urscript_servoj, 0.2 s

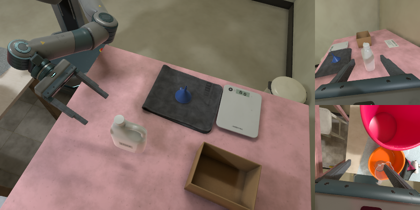R joints 115 -10 -84 33 103 -111 47, 672 74 235, 0 0 -100, 0 -100 0, 128. L joints 86 50 -66 75 13 -111 -103, 703 680 179, 14 89 -44, 99 -16 0, 99. Torso joints 447. Camera 963 944 795, -48 -11 -87, -32 95 6
servoj([2.0036, -0.1760, -1.4746, 0.5775, 1.8054, -1.9376, 0.8188]) # right
rq_move(0) # right
servoj([1.5028, 0.8645, -1.1472, 1.3077, 0.2225, -1.9380, -1.8008]) # left
rq_move(57) # left
set_torso([0.447])

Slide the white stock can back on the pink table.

servoj([1.5050, 0.8672, -1.1471, 1.3174, 0.2255, -1.9443, -1.8070]) # left
